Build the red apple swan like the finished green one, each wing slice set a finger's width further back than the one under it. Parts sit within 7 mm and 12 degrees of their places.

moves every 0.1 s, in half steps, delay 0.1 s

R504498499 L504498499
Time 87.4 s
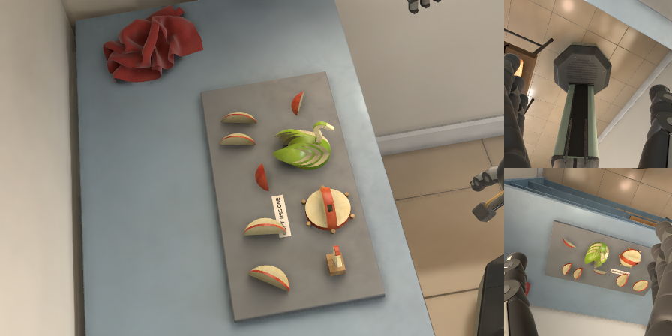C557 R544735493500600500550500414126t500425645i523574647m500574647r477574647e605650535 L572741376500600500450500586126t500576645i523426647m500426647r477426647e633655335

R499506493e492494491
R494518484
R489532475
R481544466 L502500499
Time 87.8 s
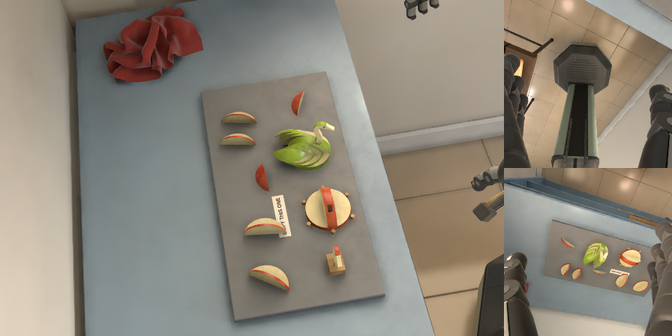C557 R542738491500600500550500414126t500425645i523574647m500574647r477574647e603649534 L572741376500600500450500586126t500576645i523426647m500426647r477426647e633655335

R479550460
R479552457
R480550459
R483550459
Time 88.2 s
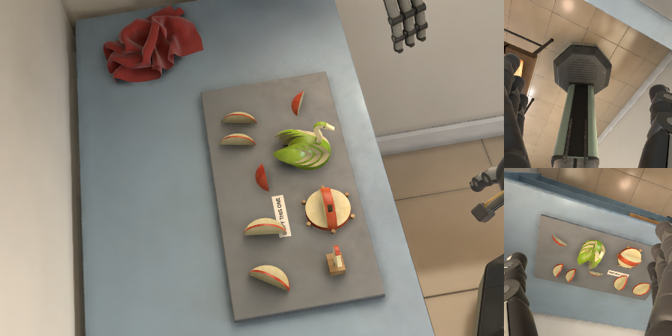C557 R537749483501600501550500414126t500425645i523574647m500574647r477574647e592652530 L572741376500600500450500586126t500576645i523426647m500426647r477426647e633655335

R482550458
R480550459
R479550457
R479552457
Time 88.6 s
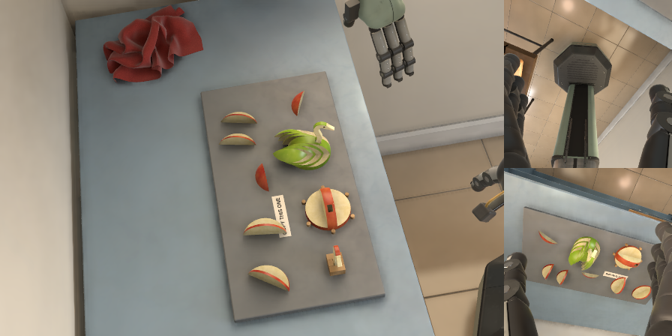C557 R532761474501600500550500414126t500425645i523574647m500574647r477574647e581655523 L572741376500600500450500586126t500576645i523426647m500426647r477426647e633655335

R479552457
R479550460
R481546463
R484540466
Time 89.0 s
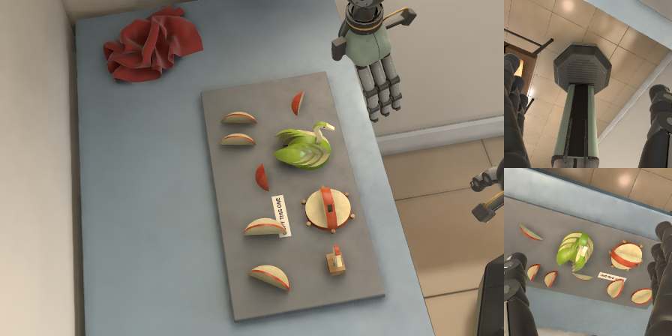C557 R527773465501600501550500414126t500425645i523574647m500574647r477574647e571659514 L572741376500600500450500586126t500576645i523426647m500426647r477426647e633655335

R486532472
R493524480
R498512489
hold
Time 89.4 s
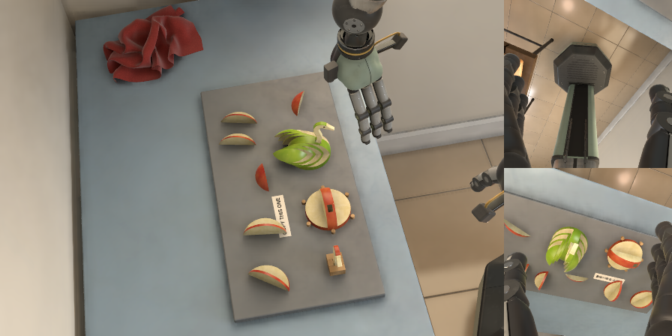C557 R524780460501600500550500414126t500425645i523574647m500574647r477574647e565662506 L572741376500600500450500586126t500576645i523426647m500426647r477426647e633655335

hold
hold
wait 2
R504496499
hold
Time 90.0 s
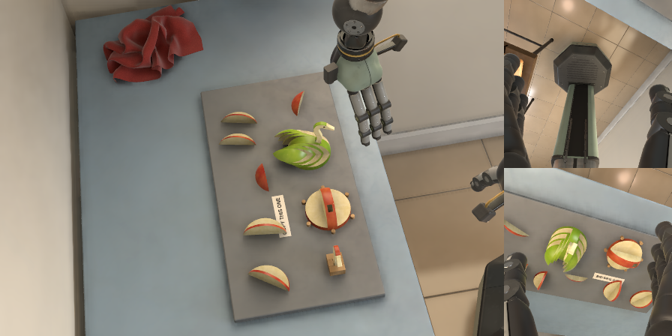C557 R524780459500600500550500414126t500425645i523574647m500574647r477574647e565663506 L572741376500600500450500586126t500576645i523426647m500426647r477426647e633655335

hold
R503496500
B502500504
B508498516
B517497532
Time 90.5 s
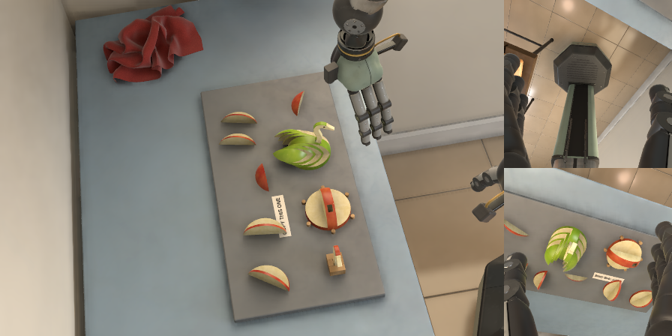C557 R524779459500600500551500414126t500425645i523574647m500574647r477574647e564663506 L572741376500600500449500586126t500576645i523426647m500426647r477426647e634655334

B525496546
B530495557
B535494566
B537494569
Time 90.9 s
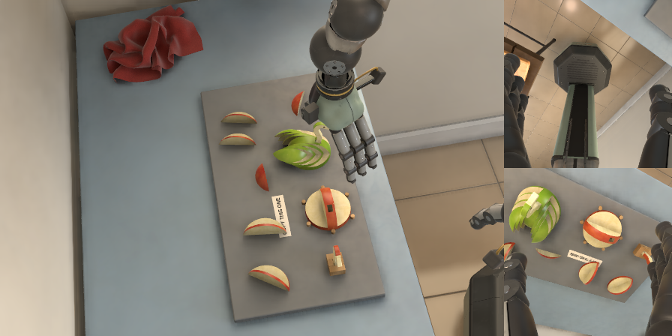C557 R512779435500600500561500421126t500425645i523574647m500574647r477574647e546663486 L571741359500600500439500579126t500576645i523426647m500426647r477426647e637656326

B537495569
B535495566
R507496502 B531495560
B525496549
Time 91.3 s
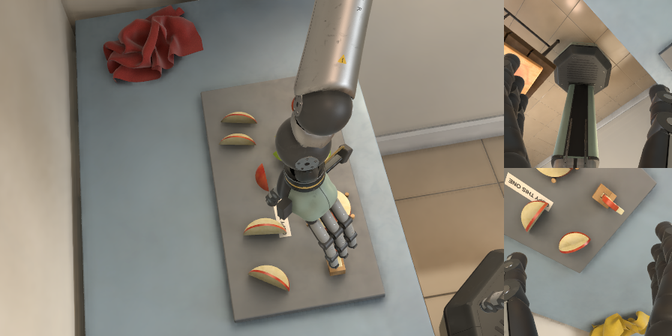C557 R501779394500600500576500435126t500425645i523574647m500574647r477574647e524663452 L574741331500600500424500565126t500576645i523426647m500426647r477426647e646655313

B518497534
B509498518
hold
hold
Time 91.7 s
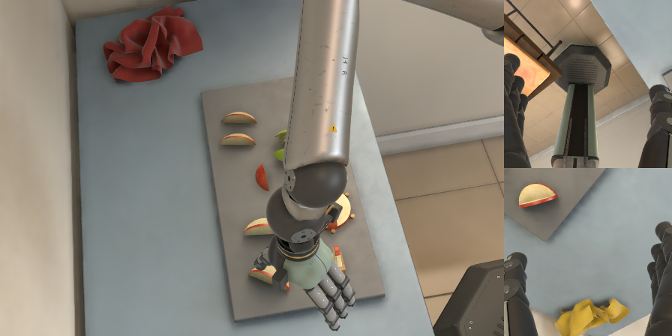C557 R498780371500600501583500444126t500425645i523574647m500574647r477574647e515663432 L578741317500600501417500556126t500576645i523426647m500426647r477426647e652655307

hold
hold
hold
hold
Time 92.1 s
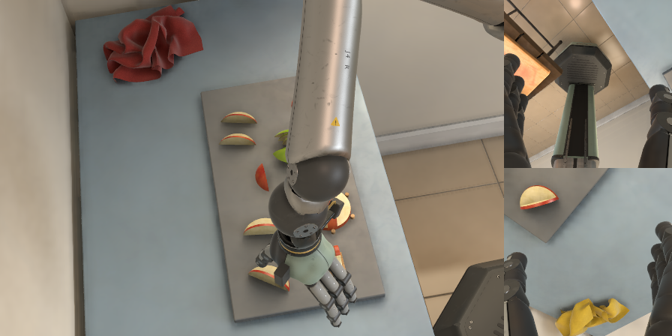C557 R499779373500600500583500444126t500425645i523574647m500574647r477574647e515663432 L578741319500600500417500556126t500576645i523426647m500426647r477426647e651655307

hold
hold
hold
Ri500505498r500505498
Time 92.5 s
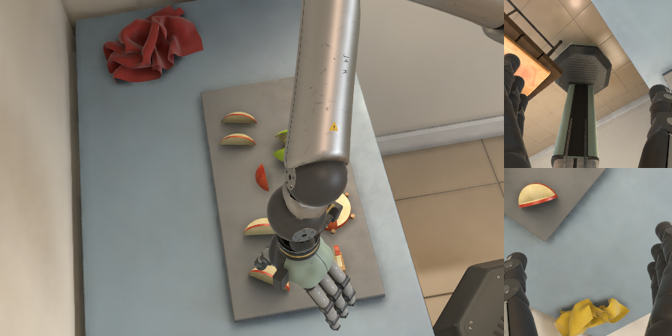C557 R499779372500600500583500444126t500425645i523574647m500574647r477574647e515663432 L578741318500600500417500556126t500576645i523426647m500426647r477426647e651655307

Ri500514493r500514493
Ri500523487r500523487
L503500500
Ri500513491r500513491
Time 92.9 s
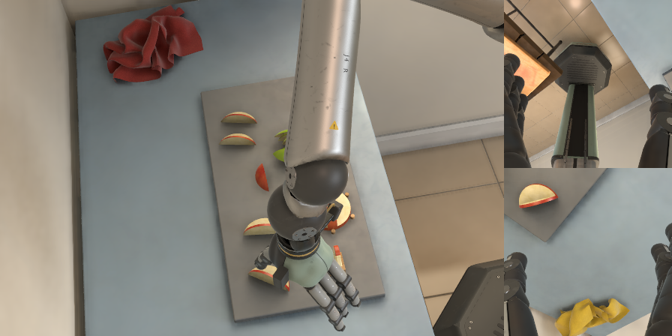C557 R499779372500600500583500444126t500425645i523585641m500574647r477585641e515663432 L578741318500600500417500556126t500576645i523426647m500426647r477426647e651655307

Ri500510492r500510492
R503498500
hold
R503498500t500502500m500499500
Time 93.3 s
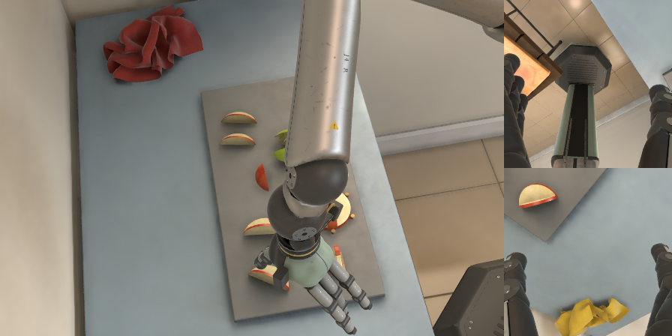C557 R499779372500600500583500444126t500424645i523601630m500574647r477601630e515663432 L578741318500600500417500556126t500576645i523426647m500426647r477426647e651655307

R501502504500508500500t500505500m500495500
R499506508500516500500t500508500m500492500
R496510511500524500500t500510500m500490500
R496512514500530500500t500511500m500489500
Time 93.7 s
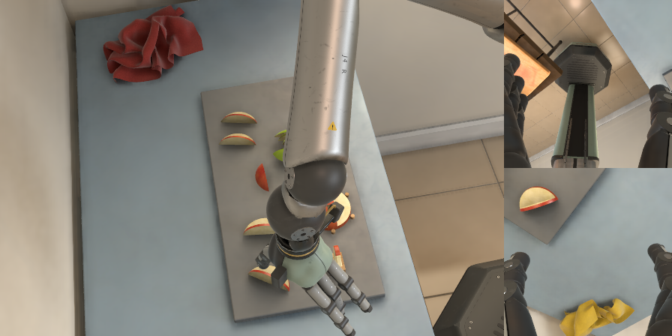C557 R498780373500600500579500439122t500429645i523603629m500569647r477603629e515664433 L578741318500600500417500556126t500576645i523426647m500426647r477426647e651655307

R495514515500532500500t500509500m500489500
R495516515500532500500t500507499m500489499
R495516515500532503500t500506499m500489499
R495516515500532503500t500506500m500489500
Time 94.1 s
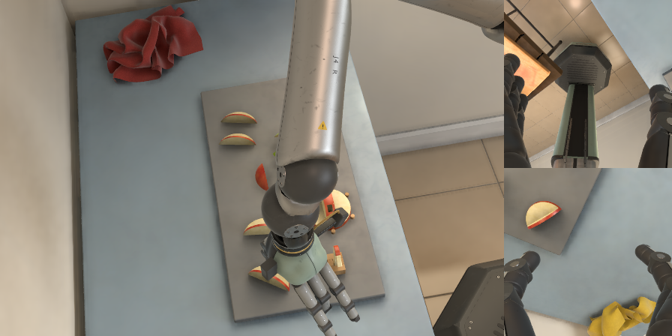C557 R497784376501600500563500423098t500440646i523603629m500556647r477603629e513667435 L578741318500600500417500556126t500576645i523426647m500426647r477426647e651655307

R495514515500532500500t500507500m500489500
R495514515500532500500t500508500m500489500
R496514514500532500500t500509500m500488500
R496516514500532500500t500509500m500488500
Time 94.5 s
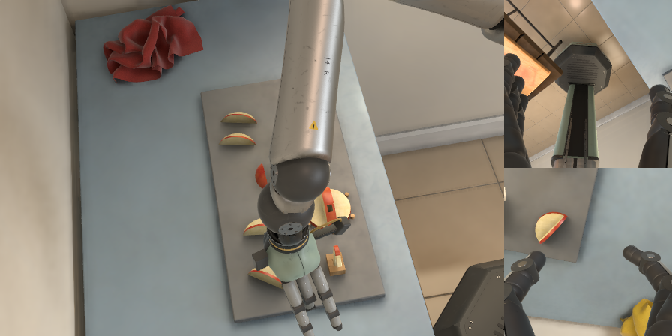C557 R495787379500600500545500411081t500445645i523603629m500544647r477603629e511671438 L578741318500600500417500556126t500576645i523426647m500426647r477426647e651655307

R495516515500532500500t500509500m500488500
R495514515500532500500t500509500m500488500
R495514515500532500500t500509500m500489500
R495514515500532500500t500509500m500495500
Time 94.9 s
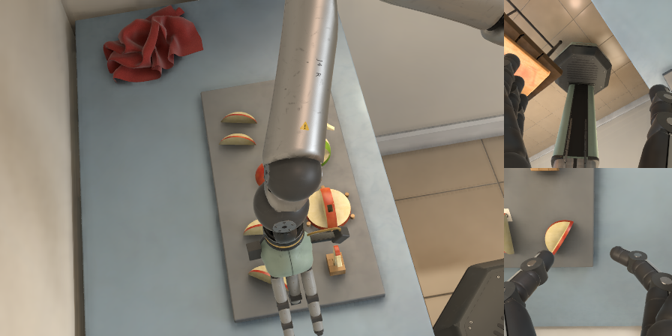C557 R493792382501600500519500402056t500456645i523603629m500529647r477603629e510674440 L578741318500600500417500556126t500576645i523426647m500426647r477426647e651655307

R495514515500532503500t500510500m500495500
R496516517500534503500t500511500
R496516517500532500500t500512499
R495514515500532500500t500503500m500498500
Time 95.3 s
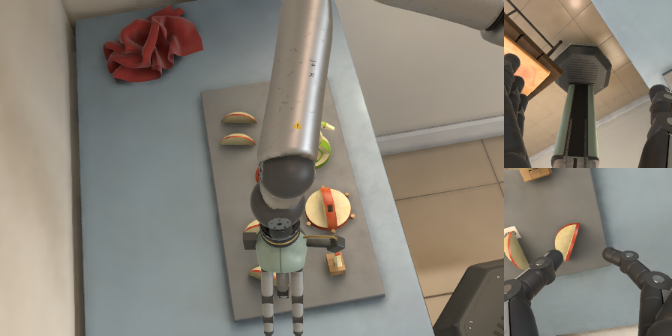C557 R491795385500600500494500400039t500466645i523603629m500522647r477603629e509678443 L578741318500600500417500556126t500576645i523426647m500426647r477426647e651655307

R495514515500532500500t500509498i500497502m500486496r500497502
R496514517500532500500t500501500i500500501m500501500r500500501
R496514514500530500500t500505500m500502501
R496512511500526500500i500502499m500507502r500502499
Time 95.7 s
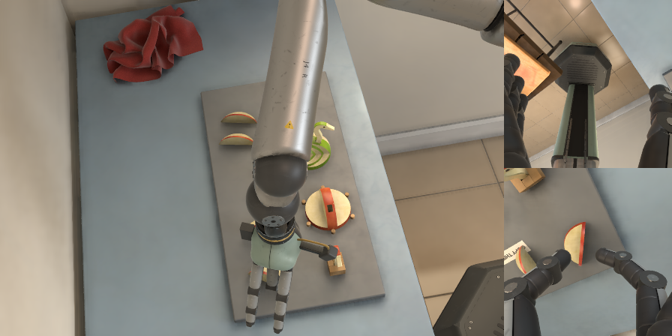C557 R490799388500600500471500404023t500474644i523601630m500514645r477601630e508681446 L578741318500600500417500556126t500576645i523426647m500426647r477426647e651655307

R498506507501518502500t500503500
R500504506501512502500t500502500
hold
hold
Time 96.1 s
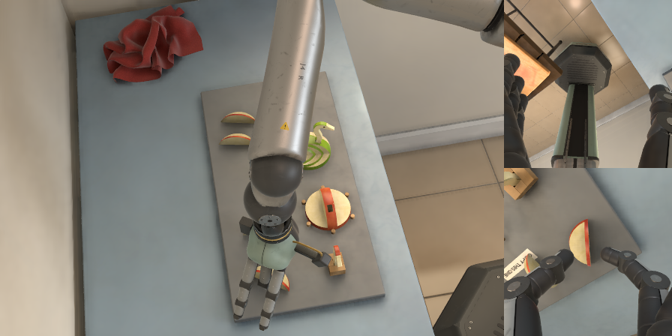C557 R489801390500600501456501410027t500476645i523603629m500521647r477603629e508683446 L578741318500600500417500556126t500576645i523426647m500426647r477426647e651655307

R504496502498500501500
hold
hold
R503498500
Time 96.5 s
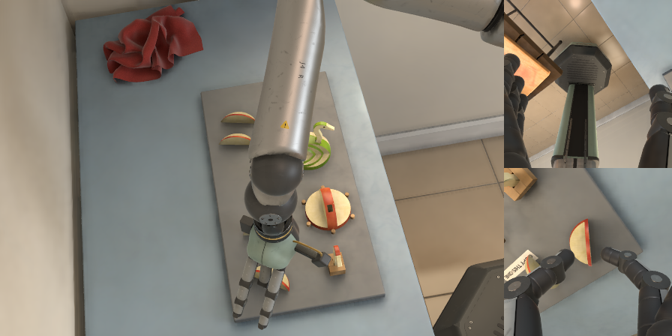C557 R489801390500600500456500410027t500477645i523603629m500521647r477603629e508683447 L578741318500600500417500556126t500576645i523426647m500426647r477426647e651655307

hold
hold
hold
hold
R504504502t500501500m500498500
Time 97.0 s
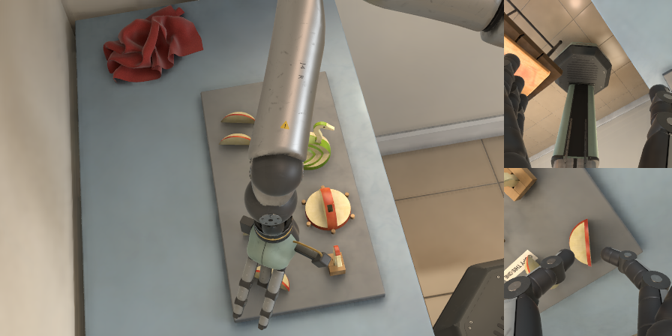C557 R489802390500600500456500410027t500477645i523603629m500521647r477603629e508683447 L578741318500600500417500556126t500576645i523426647m500426647r477426647e651655307

R504514502t500505500m500496500
R503522500497500500500
R503526500496500501500t500504499m500494498
R504530502t500513495i500497502m500479491r500497502
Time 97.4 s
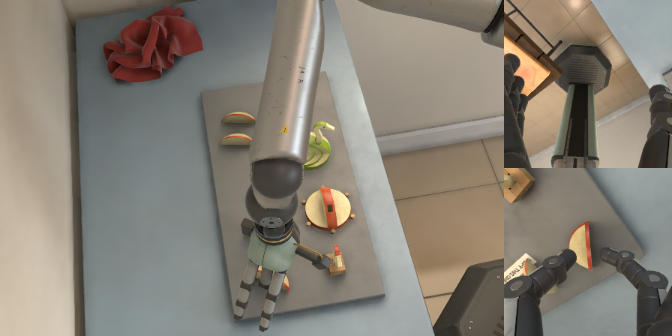C557 R489805390500600499456499410021t500480645i523603629m500518647r477603629e507685446 L578741318500600500417500556126t500576645i523426647m500426647r477426647e651655307

R504530502496500501500t500501499i500499500m500497499r500499500
R503526500t500508497i500498502m500489496r500498502
R503522503497500503500t500496503i500502498m500511505r500502498
R503514500
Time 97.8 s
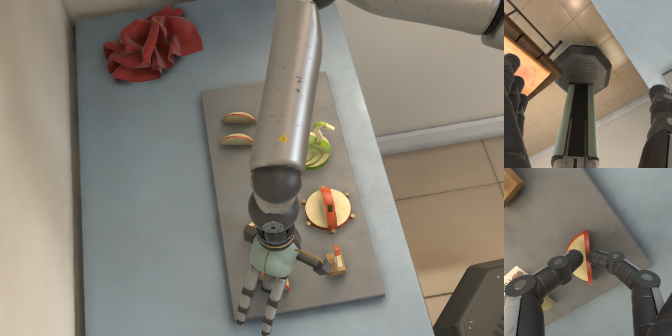C557 R489812390499600497456497410005t500486643i523601630m500508643r477601630e506688445 L578741318500600500417500556126t500576645i523426647m500426647r477426647e651655307

R504510502t500495503
R503504500t500497501
Ri500502498r500502498
Ri500502498r500502498
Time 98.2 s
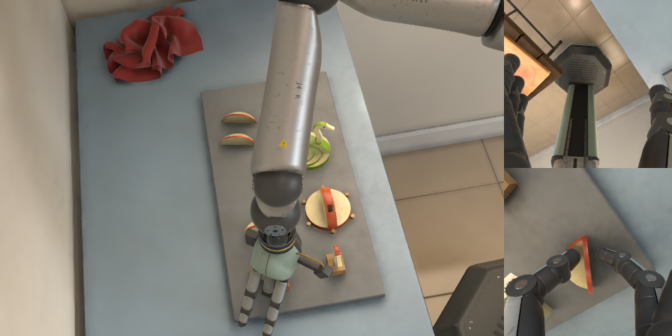C557 R489814390498600496456496410016t500483645i523598633m500516647r477598633e506689445 L578741318500600500417500556126t500576645i523426647m500426647r477426647e651655307

hold
Rt500502500i500505496m500498500r500505496
R503498503t500505500m500494500
R501500504
Rt500505500m500494500
Rt500505500i500502498m500494500r500502498
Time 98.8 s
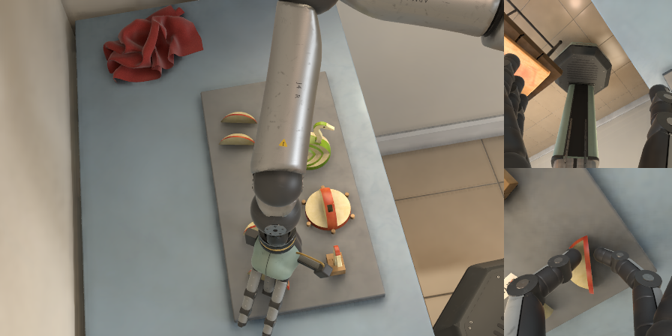C557 R489815391498600496456496410010t500485645i523601631m500513647r477601631e506689445 L578741318500600500417500556126t500576645i523426647m500426647r477426647e651655307

Rt500505500m500494500
Rt500505500m500494500
Rt500501499m500496498
Rt500504498i500500499m500492496r500500499
R501498502t500505497i500497503m500490495r500497503
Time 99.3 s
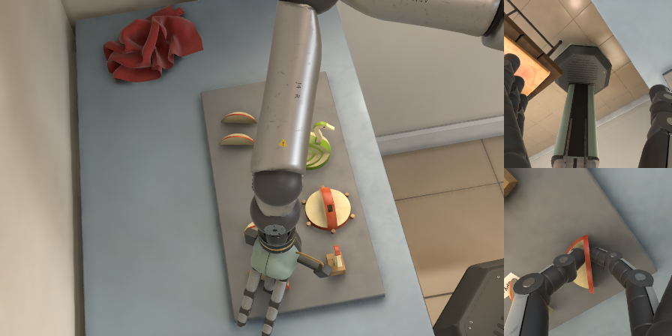C557 R489815391498600496456496410002t500489646i523600631m500508648r477600631e506689445 L578741318500600500417500556126t500576645i523426647m500426647r477426647e651655307

Rt500506498i500495504r500495504
Rt500506498i500495504r500495504
Ri500496503r500496503
Ri500495503r500495503
hold
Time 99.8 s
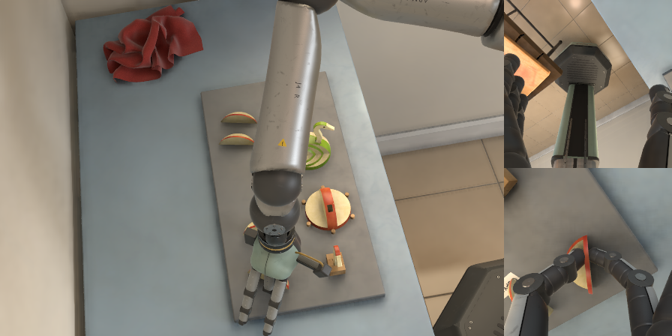C557 R489815391498600496456496410000t500490645i523594637m500507647r477594637e506689445 L578741318500600500417500556126t500576645i523426647m500426647r477426647e651655307

Ri500496502r500496502
R503492500i500494503r500494503
R503488500i500493504r500493504
R504484502
R504480502
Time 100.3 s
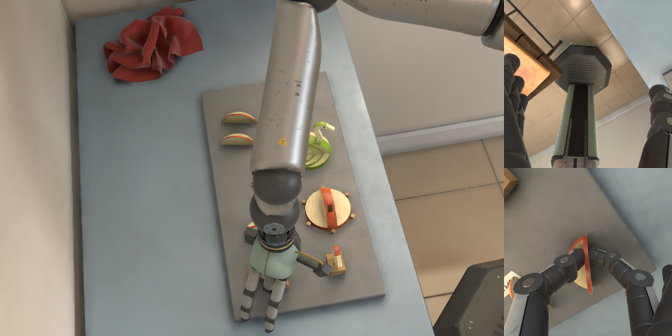C557 R489814391498600496456496410000t500490645i523587640m500507647r477587640e506689446 L578741318500600500417500556126t500576645i523426647m500426647r477426647e651655307

R503478500
R501478502
R501480502
R503484500
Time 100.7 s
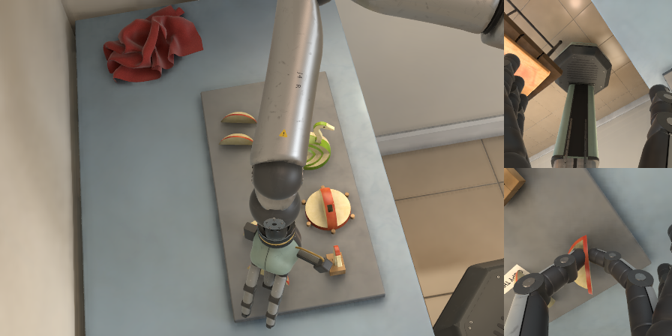C557 R489810391498600496456496410000t500490645i523583643m500506647r477583643e507688448 L578741318500600500417500556126t500576645i523426647m500426647r477426647e651655307

R503488500
R503490500
hold
hold
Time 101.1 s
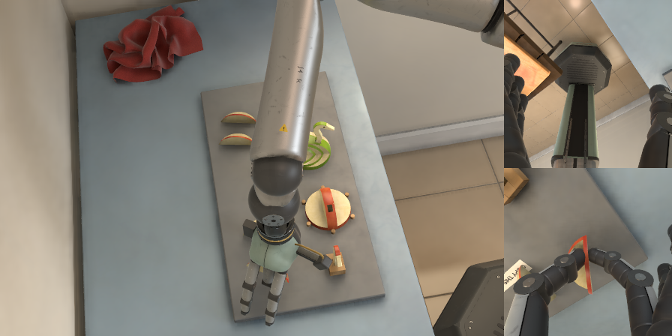C557 R489807391498600496456496410000t500490645i523583643m500506647r477583643e507687449 L578741318500600500417500556126t500576645i523426647m500426647r477426647e651655307

hold
R503492503t500504498m500493497
R503488503i500501499m500494498r500501499
R503480500500498500500t500503499i500503498m500495498r500503498
R503474500500494500500i500504498r500504498
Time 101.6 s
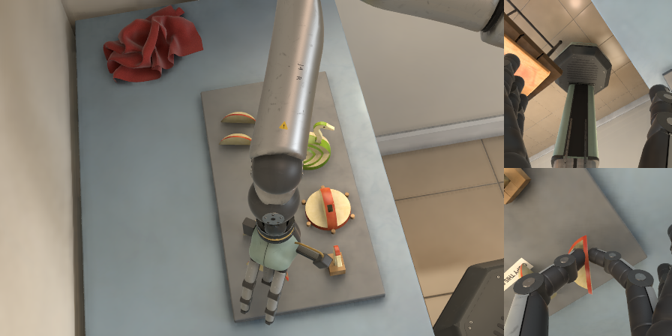C557 R489806391498600496456496410000t500490645i523583643m500506647r477583643e507686450 L578741318500600500417500556126t500576645i523426647m500426647r477426647e651655307

R503468500499488498500i500505497r500505497
R503466503500480497500i500504498m500495498r500504498
R504464507500472497500t500503499i500504498r500504498
R506466510502468499500i500503498m500496498r500503498
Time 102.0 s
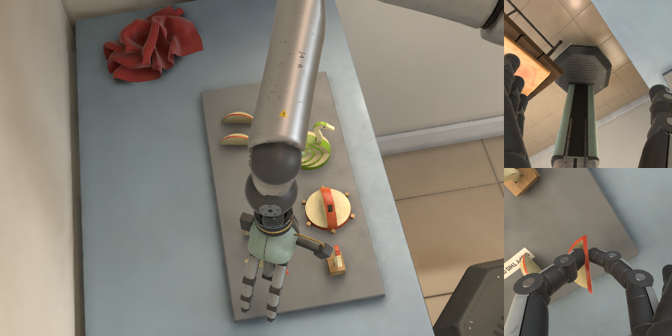C557 R489800391500600496464496407000t500490645i523588640m500507647r477588640e509684452 L578741318500600500417500556126t500576645i523426647m500426647r477426647e651655307

R507468515500466497500
R509472519500464497500i500502499r500502499
R511478525499462498500
R513484531499462498500
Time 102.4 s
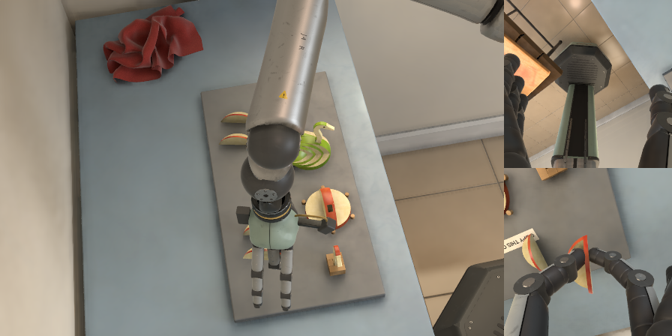C557 R490794393503600496486496401000t500490645i523590638m500507647r477590638e510682457 L578741318500600500417500556126t500576645i523426647m500426647r477426647e651655307

R515492532500464497500
R516496537500464497500i500501499r500501499
R516498537500464497500
R516498539499464496500
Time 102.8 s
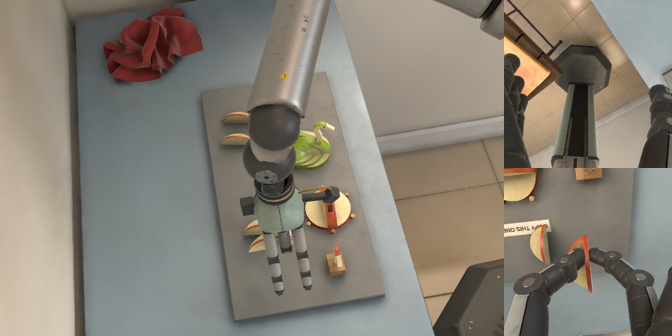C557 R492792401506600496517495402000t500490645i523593637m500507647r477593637e512683464 L578741318500600500417500556126t500576645i523426647m500426647r477426647e651655307

R516498539497464497500
R516498537499464498500
R517498538499462498500
R516498539497464497500
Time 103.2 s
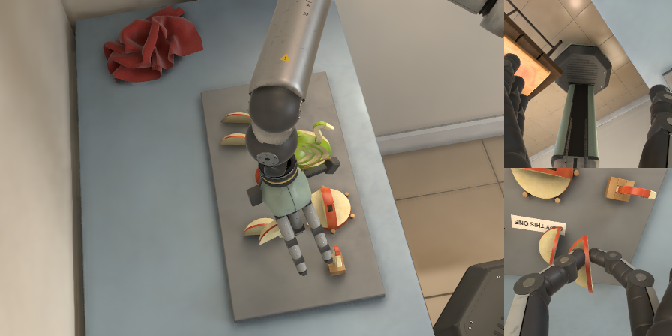C557 R495792409509600497543493410000t500490645i523594636m500507647r477594636e515684471 L578741318500600500417500556126t500576645i523426647m500426647r477426647e651655307

R516496539497464497500
R517496538499464496500
R516498537497464497500
R516498537497464497500
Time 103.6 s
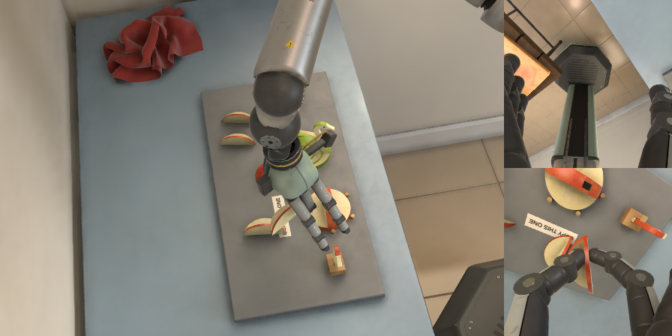C557 R498792417512599498566490426000t500490645i523594636m500507647r477594636e518678474 L578741318500600500417500556126t500576645i523426647m500426647r477426647e651655307

R514496538497464497500
R516496539497462497500
R517498538496462498500
R517498538495464497500
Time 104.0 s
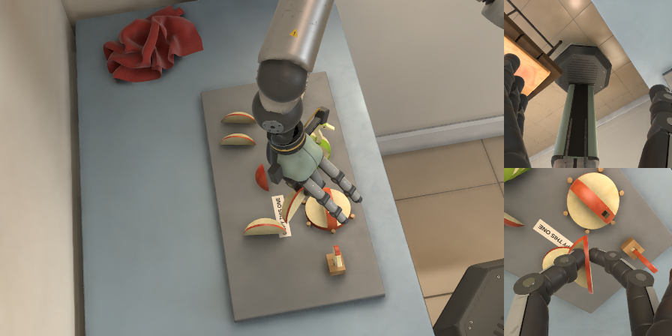C557 R501792424515599499582487444000t500490645i523594636m500507647r477594636e521672475 L578741318500600500417500556126t500576645i523426647m500426647r477426647e651655307

R516498537496466495500
R513498534497464497500
R512504529496462498500
R511510525495464497500
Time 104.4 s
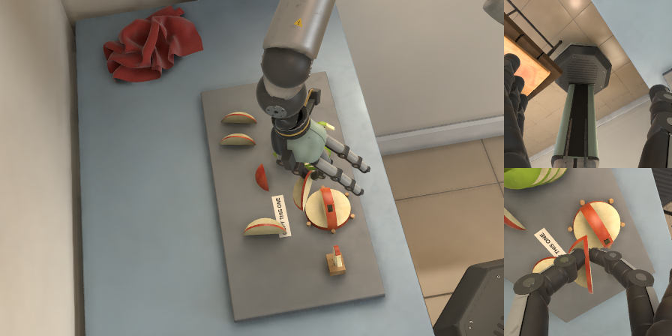C557 R504792433517598501595484472000t500490645i523594636m500507647r477594636e524667475 L578741318500600500417500556126t500576645i523426647m500426647r477426647e651655307

R510518521495464497500
R509524516495466497500
R506528510496470498500
R505532509497474497500
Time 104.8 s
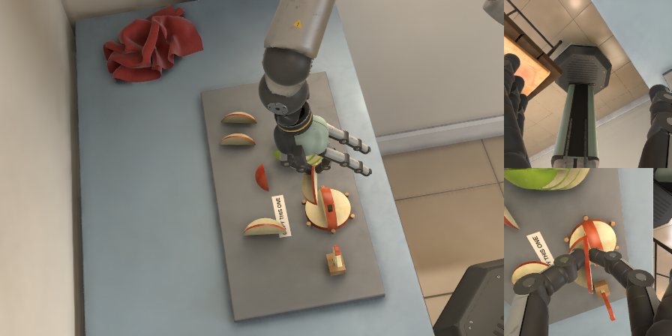C557 R506796437520598502598480500000t500490645i523594636m500507647r477594636e524668474 L578741318500600500417500556126t500576645i523426647m500426647r477426647e651655307

R504530502499482498500
R503526500497488500500
R503520500
R503512500
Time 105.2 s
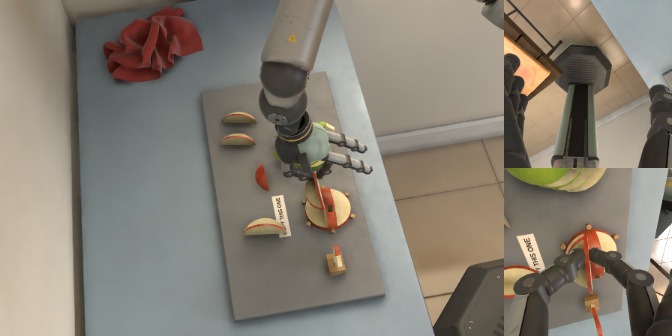C557 R506803438521598503597479515000t500490645i523594636m500507647r477594636e520673473 L578741318500600500417500556126t500576645i523426647m500426647r477426647e651655307

R503506500
hold
hold
hold
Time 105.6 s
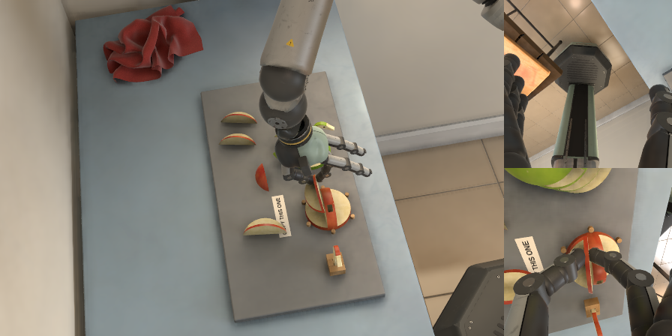C557 R506805438521598503597479515000t500490645i523594636m500507647r477594636e520675474 L578741318500600500417500556126t500576645i523426647m500426647r477426647e651655307

R503500500
R504506499
R504510499
R504512499e492514494
R503512497
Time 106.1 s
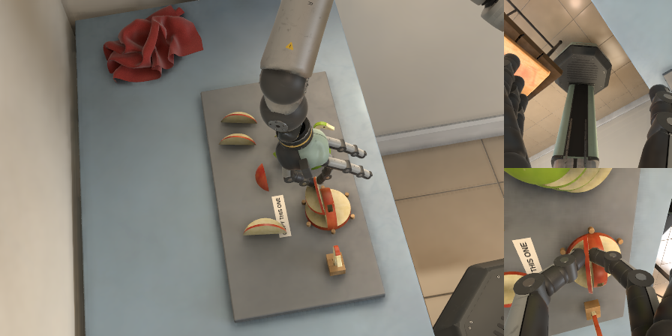C557 R506807438521598503597479515000t500490645i523594636m500507647r477594636e519676474 L578741318500600500417500556126t500576645i523426647m500426647r477426647e651655307

R502510499
R503508500
hold
R503500500
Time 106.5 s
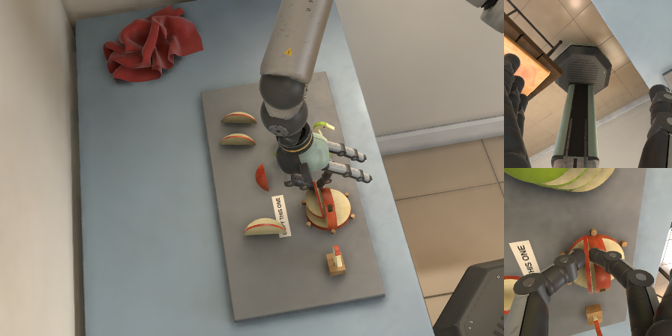C557 R506810437521598503597479515000t500490645i523594636m500507647r477594636e518678473 L578741318500600500417500556126t500576645i523426647m500426647r477426647e651656307

hold
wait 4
R504498499
hold
hold
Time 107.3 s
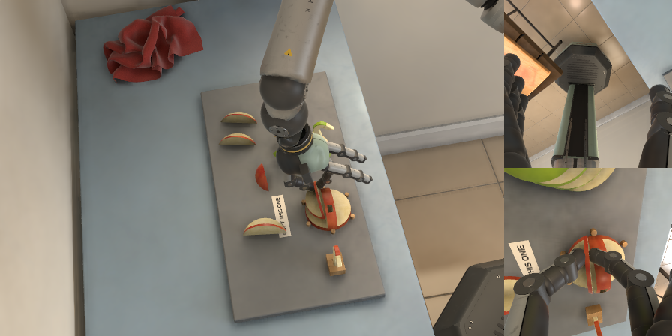C557 R506810437521598503597479515000t500490645i523594636m500507647r477594636e518679473 L578741318500600500417500556126t500576645i523426647m500426647r477426647e651656307

hold
Rt500501499m500498499
R503498503t500501500m500500501
Rt500499500m500501500
Rt500499500
Rt500498500m500501499
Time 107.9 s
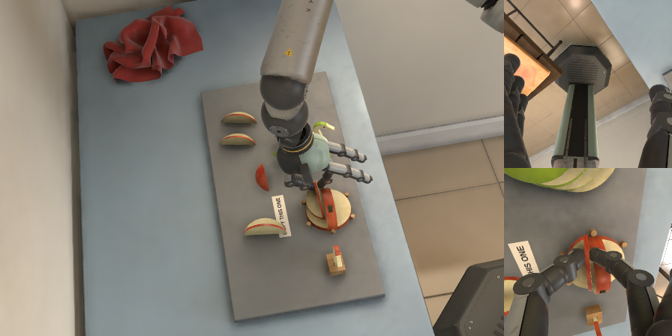C557 R506810437521598503597479515000t500490645i523594636m500508647r477594636e518679473 L578741318500600500417500556126t500576645i523426647m500426647r477426647e651656307

hold
Rt500495500m500505500
Ri500505497m500505500r500505497
Ri500507495r500507495
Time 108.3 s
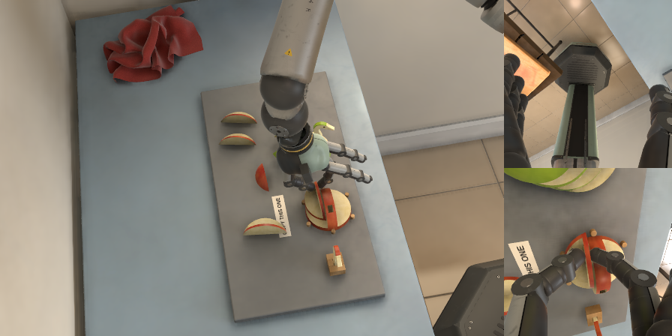C557 R506810437521598503597479515003t500488645i523594636m500509647r477594636e518679473 L578741318500600500417500556126t500576645i523426647m500426647r477426647e651656307

Rt500499500i500507494r500507494
Ri500505496r500505496
hold
Ri500504496r500504496
